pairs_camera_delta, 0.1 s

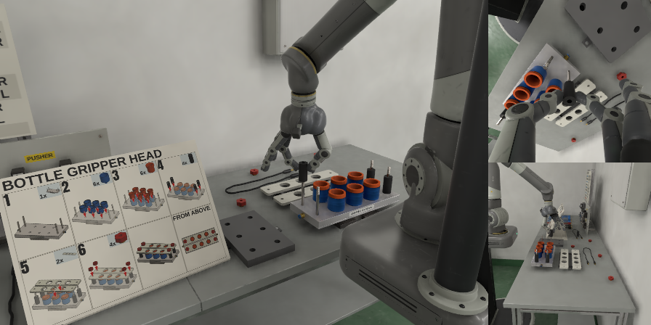R 158 4 969, 8 85 51, -93 -12 35, 18, tips 0 -22 175, 30 97 176, 0 19 178, -30 95 176. Base. Camera 524, -4 -93 -36

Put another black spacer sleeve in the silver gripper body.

position x=+1 y=+2 z=+0 grip=-15 thumb thumb_x=+0 thumb_y=+8 thumb_z=-3 index index_x=+0 index_y=+0 index_z=+0 middle middle_x=+0 middle_y=-15 middle_z=-5 ring ring_x=+0 ring_y=+0 ring_z=+0 | base forward=+0 left=+0 turn_left=+0.0
